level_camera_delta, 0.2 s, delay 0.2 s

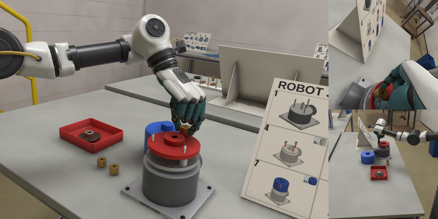R 65 237 557, 0 100 0, 80 0 -60, 8, tips 15 31 124, 15 64 125, 7 45 63, -10 43 56, -22 42 51. Base. Camera 387, 3 33 94, 100 -8 0

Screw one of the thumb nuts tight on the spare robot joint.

R500499500500500500502t500498500i500502500m500500500r500500500l501500501 B500500500
